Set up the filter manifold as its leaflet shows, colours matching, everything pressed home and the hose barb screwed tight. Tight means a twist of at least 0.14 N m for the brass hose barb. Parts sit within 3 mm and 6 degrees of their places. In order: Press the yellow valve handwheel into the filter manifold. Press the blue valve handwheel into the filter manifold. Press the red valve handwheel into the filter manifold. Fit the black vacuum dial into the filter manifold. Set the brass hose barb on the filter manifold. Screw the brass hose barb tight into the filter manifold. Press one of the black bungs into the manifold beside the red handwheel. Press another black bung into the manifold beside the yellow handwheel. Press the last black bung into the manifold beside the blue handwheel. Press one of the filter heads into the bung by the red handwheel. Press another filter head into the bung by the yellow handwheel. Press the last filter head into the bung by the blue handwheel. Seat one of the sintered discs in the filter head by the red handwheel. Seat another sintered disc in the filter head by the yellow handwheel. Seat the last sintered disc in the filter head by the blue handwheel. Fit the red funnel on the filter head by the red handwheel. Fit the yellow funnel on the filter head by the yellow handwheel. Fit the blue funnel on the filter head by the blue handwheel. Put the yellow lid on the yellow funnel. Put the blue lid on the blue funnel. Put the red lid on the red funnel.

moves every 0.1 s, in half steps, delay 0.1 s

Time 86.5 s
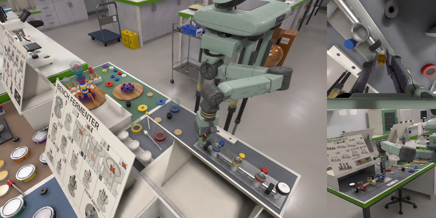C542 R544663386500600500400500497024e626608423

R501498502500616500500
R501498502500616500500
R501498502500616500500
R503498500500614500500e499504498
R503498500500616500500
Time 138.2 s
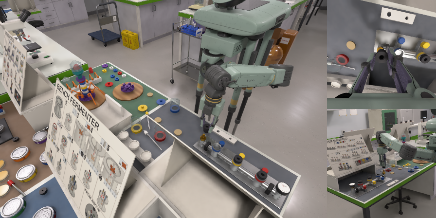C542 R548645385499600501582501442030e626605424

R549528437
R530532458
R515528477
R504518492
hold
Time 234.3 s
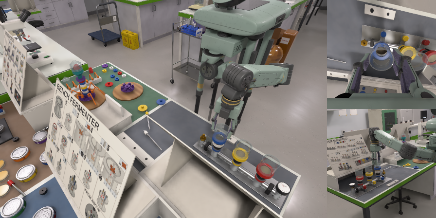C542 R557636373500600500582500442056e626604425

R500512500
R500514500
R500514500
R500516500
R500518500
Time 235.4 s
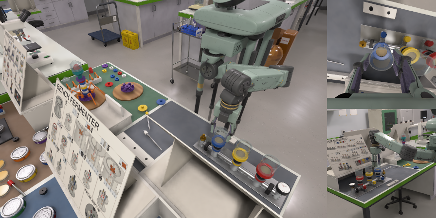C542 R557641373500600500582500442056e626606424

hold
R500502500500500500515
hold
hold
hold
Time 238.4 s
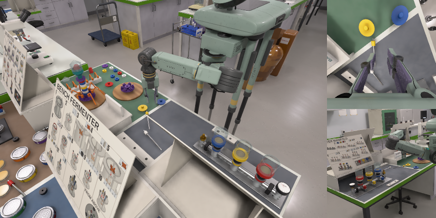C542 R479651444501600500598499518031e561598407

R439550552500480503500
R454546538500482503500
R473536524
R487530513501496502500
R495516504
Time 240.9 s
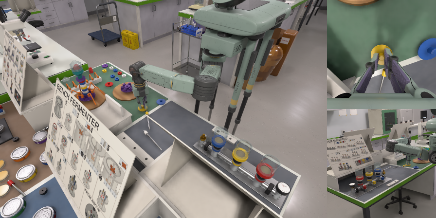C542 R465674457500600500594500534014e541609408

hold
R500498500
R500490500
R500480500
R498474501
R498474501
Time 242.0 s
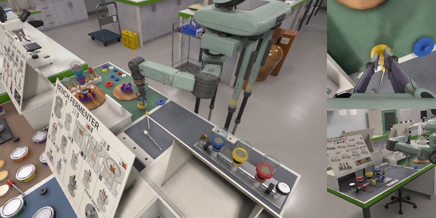C542 R465668457500600500594500534014e541606408

R528468477
R550456460500506500500
R565456444499510498500
R574456432499514498500
R577458430500514497500
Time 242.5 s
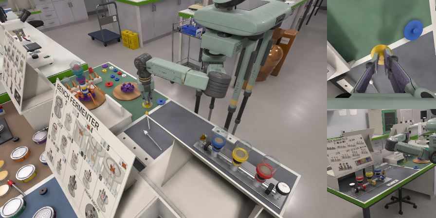C542 R476659448499600500596501529014e553604406

R577460427500514497500
R580462427500512497500
R579462425500512500500
R579462425500514500500
R577462427500514497500e589494518
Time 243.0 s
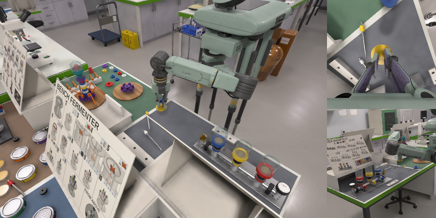C542 R496649429499600500599501517014e579605404

R577460424500514497500e588476529
R577460427499512498500
R579462425499512498500e578486532
R580466427499514498500e573482536
R580470427499514498500e565486535
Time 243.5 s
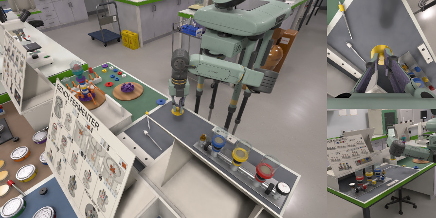C542 R516639409500600500600500505014e601603411

R581470426500512500500e561480540
R583474425500512500500e553488537
R583476425499512498500e544494531
R583480425499512498500e538486534
R584480423499514498500e532484530
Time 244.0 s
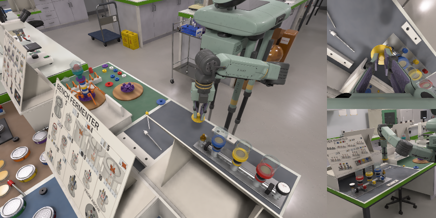C542 R538632390499600500600501493014e617600420

R583478425499514498500e524496519
R582482423499514498500
R579486423499512498500e512496511
R580490421499512498500e507482515
R580492424499512498500e502488509
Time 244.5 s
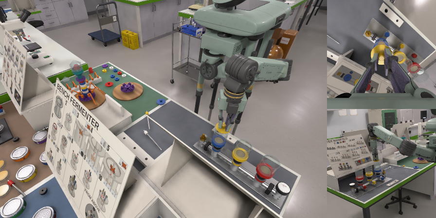C542 R559627370500600501598500481014e623599425

R569502433497512500500e500504497
R554510443497510500500
R535518464
R519522479
hold
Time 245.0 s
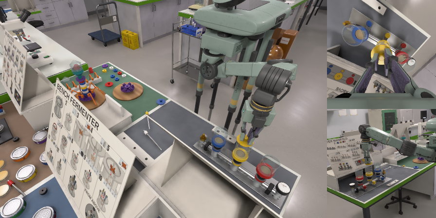C542 R574629356500600500597501474014e623599425

R500504497
hold
hold
R499508498
R500514500
R501516502
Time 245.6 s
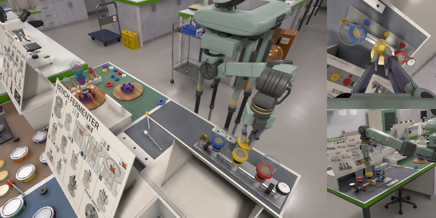C542 R574630355500600500597500474014e624600425

R501514502
R498514501
R498512501
R500508500
hold
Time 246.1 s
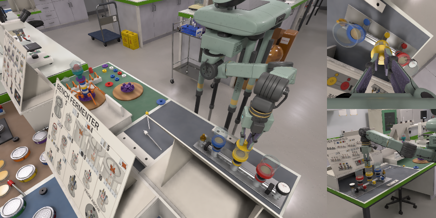C542 R574634356500600500597500474014e625602425

hold
R500502500
R500502500502500499515
R500502500502500499513
R500500500500500500500
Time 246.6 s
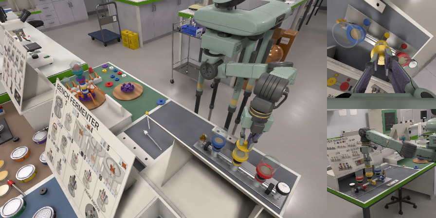C542 R574634356500600500597500474018e625602425

hold
R500496500
R500482500
R498466504
R482466522
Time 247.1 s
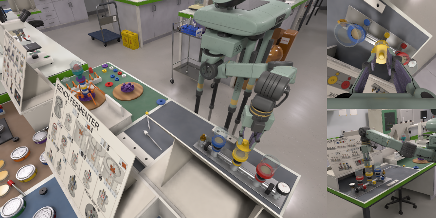C542 R574632356500600500597500474027e624601425

R463474546500500500504
R444486571500502500500
R437492587
R432498594500504500500
R432502597501506502500e507486515
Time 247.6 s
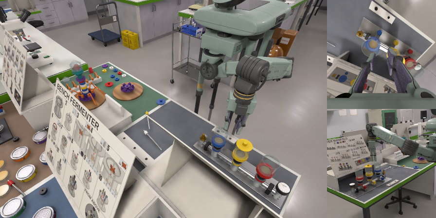C542 R562627371500600499596500473031e625598428

R435506594503506500500
R437510593503506500500
R432510594503506500500
R433512596503508500500e486500486
R432512597501508502500
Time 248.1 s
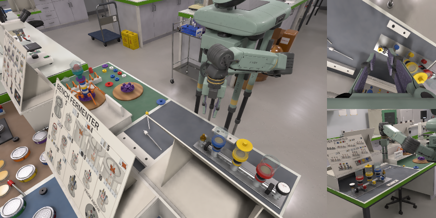C542 R545629396501600499595499468031e625594429

R431516595501508502500e471504474
R433522596501508502500e464502472
R435530597503510500500e462496472
R437536593503510500500e457486476
R436540589501510502500e446488472
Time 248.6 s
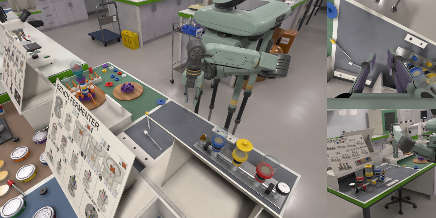C542 R529635421501600499592499460031e617593424

R436540586501508502500e432510455
R436540589503508503500e418516451
R435542592503508503500e407524447
R440540588501508502500e399518456
R439542586503506500500e386524459
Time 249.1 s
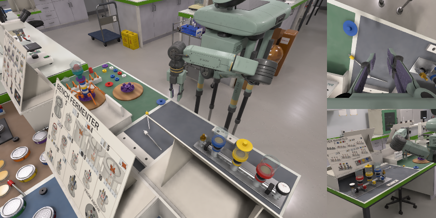C542 R512645444500600499589499454031e598594413

R437544587501506502500e379518469
R437548587501504502500e369530473
R442548581501504502500e379522488
R452550568e401512499
R462548552
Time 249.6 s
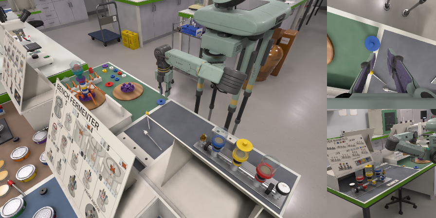C542 R497657466501600500586499450031e567599406

R477540529
R489532514
R495518504
hold
hold
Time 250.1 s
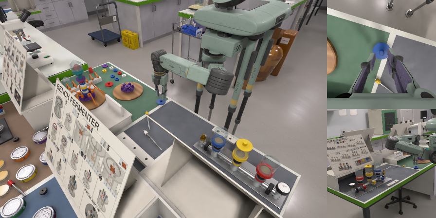C542 R493666472500600500586500450031e555601407

hold
hold
R500516503
R500530503
R498536501
R500532500
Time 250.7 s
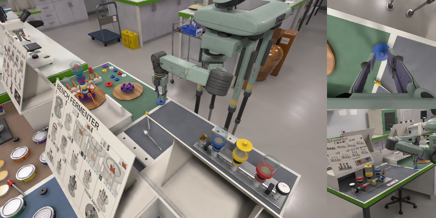C542 R492668472500600500586500450031e554602406

R502524499
R502514499
R502508499
hold
hold
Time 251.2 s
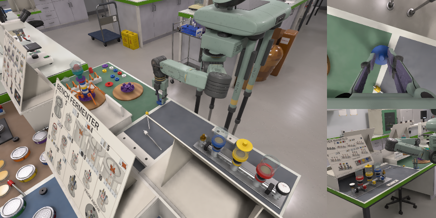C542 R493674472500600500586500450031e554604406

R500500500500500500490
R500500500500500500490
R500500500500500500478
hold
hold
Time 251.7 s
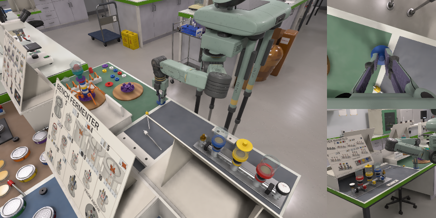C542 R493674472500600500586500450014e554604406

hold
hold
hold
hold
R499490498
R500480497
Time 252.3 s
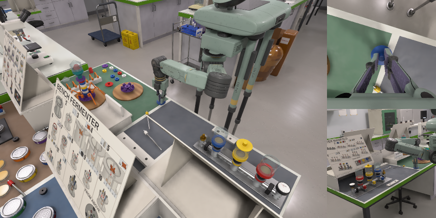C542 R493674472500600500586500450013e554604406

R500474497
R500474500
R500482500
R500494500
hold
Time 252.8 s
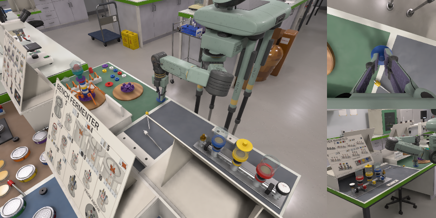C542 R493668471500600500586500450013e555602406

hold
R507484489
R517466476
R530450455
R543444436
R550444425
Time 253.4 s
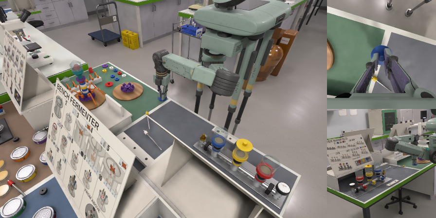C542 R496662467499600500586501450013e563601405

R552446421
R552450419
R552452419
R552452421e582506518
R555450419e589482533
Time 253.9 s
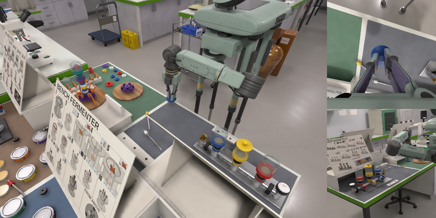C542 R509649447499600501586501450013e588605406

R557450418e584474540
R555450419e579466546
R557454415e568478542
R558460414e561482540
R559468411e554486538
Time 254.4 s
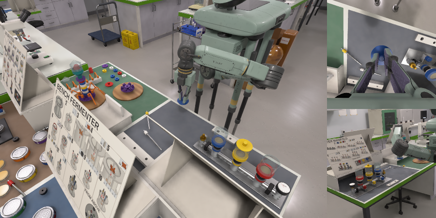C542 R523636425500600501586501450013e610601415

R559474411e542494530
R556478408e534490529
R553480407e526482528
R555482406e519488520
R556484408
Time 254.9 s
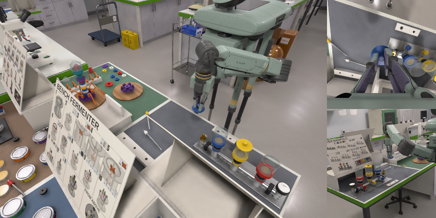C542 R538629402500600501586501450013e621598424

R559488408
R559494411
R549504424e503500503
R539514440e503482513
R524518460e504486512
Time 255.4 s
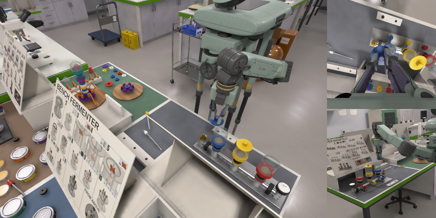C542 R553626379499600501586501450013e623600424

R512520480e505500503
hold
R500506497
hold
hold
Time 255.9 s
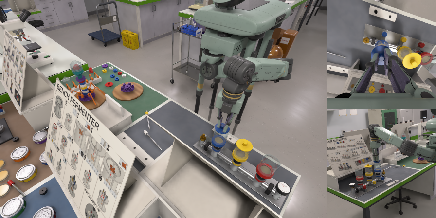C542 R556630374500600500586500450013e624598426

R500508500
R500516500
R502518499
R502516499
R500514500
R500512500
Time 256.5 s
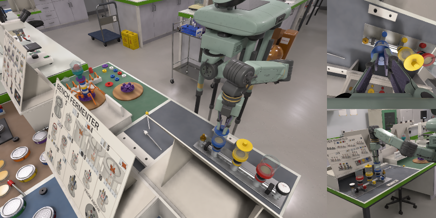C542 R557633373500600500586500450013e625600426

R500506500
hold
hold
R500504500500500500514
R500504500500500500513
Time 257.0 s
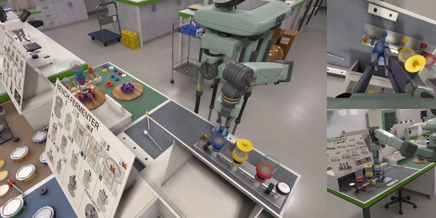C542 R557634374500600500586500450014e625601426

hold
hold
hold
hold
R502492499
R500474497
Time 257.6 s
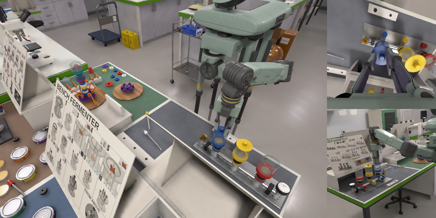C542 R556634374500600500586500450026e625601426

R488462510
R467464532500498500500
R445474553500496500504
R426486568500494500500
R416492577500494500500
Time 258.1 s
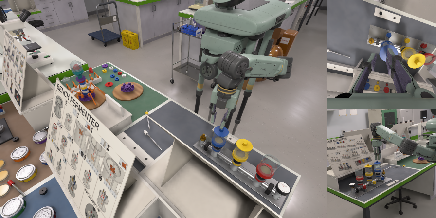C542 R551627379500600500587500451028e622597425

R412496579500494500500e461488478
R411500578500494500500e453496471
R411502578503494500500e447488473
R412502579503494500500
R416502577501492502500
